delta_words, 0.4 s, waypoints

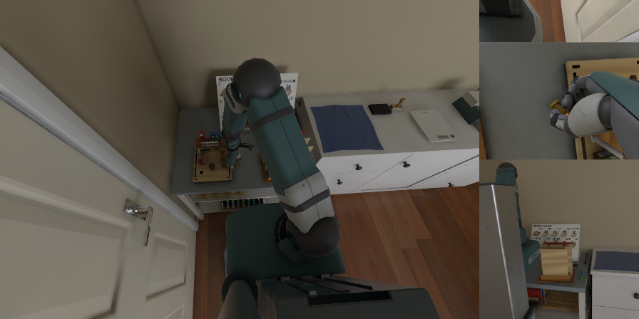R 2 824 457, 42 80 43, -56 60 -57, 0, tips 21 57 117, 22 68 95, 5 69 101. Base. Head -3 61. Camera 1651, 0 88 48, 100 0 0

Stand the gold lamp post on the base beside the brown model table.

R left 20 up 40 tipaway 1 ccw 5t501508496i500498500m500500500 B500500500 E500500
